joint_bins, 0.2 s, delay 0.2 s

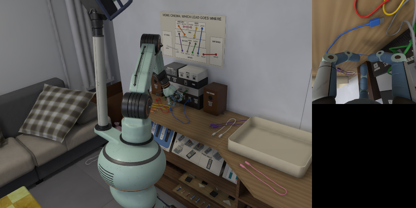R joints -33 44 95 -53 37 72, 519 229 86, 36 -26 -90, 93 11 34, 22, tips 0 -19 133, 17 10 133, -16 9 132. Torso joints 277. Base. Camera -716 -866 923, 61 65 -45, 70 -71 -7

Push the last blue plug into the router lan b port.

131 126 129 146 123 149 40 128 128 128 128 128 128 128 128 128 128 128 128 128
